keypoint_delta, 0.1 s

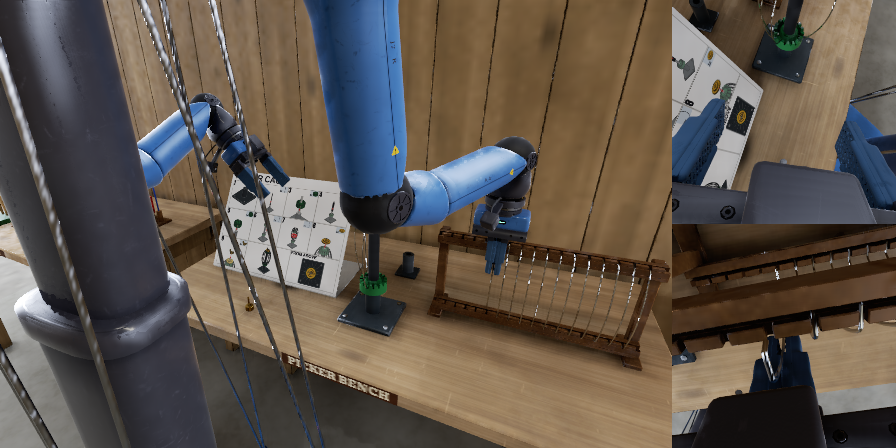R 310 384 653, 0 100 0, 89 1 -45, 5. L -151 252 813, 64 74 -21, -32 0 -95, 94. Base. Camera 1309, -1 40 92, 100 3 0

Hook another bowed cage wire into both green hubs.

R488495485504501497496501501 L500500500
